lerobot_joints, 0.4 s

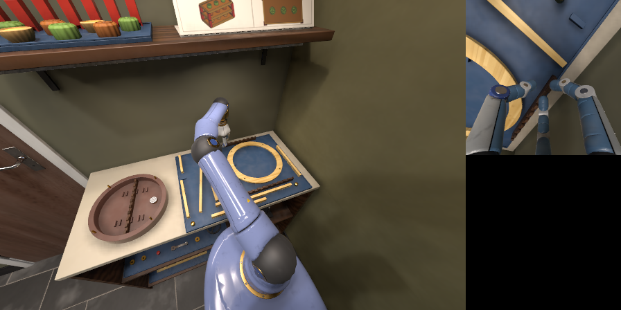R joints -22 67 -65 59 58 80 -30, 675 -45 910, 5 0 -100, 100 1 5, 26, tips 0 -21 146, 18 10 146, -18 11 147. Torso joints 506. Base. Camera 15 124 1530, 65 -23 -73, -33 -94 0
{"j1.pos": -21.8, "j2.pos": 66.8, "j3.pos": -64.6, "j4.pos": 58.7, "j5.pos": 58.4, "j6.pos": 79.9, "j7.pos": -30.1, "grip.pos": 18, "thumb_x.pos": 0.0, "thumb_y.pos": -20.9, "thumb_z.pos": 146.3, "index_x.pos": 17.7, "index_y.pos": 10.4, "index_z.pos": 146.0, "middle_x.pos": -18.0, "middle_y.pos": 10.7, "middle_z.pos": 146.7, "t1.pos": 505.9, "forward.pos": 0.0, "left.pos": 0.0, "turn_left.pos": 0.0}

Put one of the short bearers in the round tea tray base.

{"j1.pos": -21.9, "j2.pos": 66.8, "j3.pos": -64.6, "j4.pos": 58.6, "j5.pos": 58.4, "j6.pos": 80.0, "j7.pos": -29.9, "grip.pos": 18, "thumb_x.pos": 0.0, "thumb_y.pos": -21.0, "thumb_z.pos": 146.3, "index_x.pos": 17.6, "index_y.pos": 10.3, "index_z.pos": 146.1, "middle_x.pos": -17.4, "middle_y.pos": 10.2, "middle_z.pos": 146.2, "t1.pos": 505.9, "forward.pos": 11.0, "left.pos": -84.1, "turn_left.pos": -0.1}
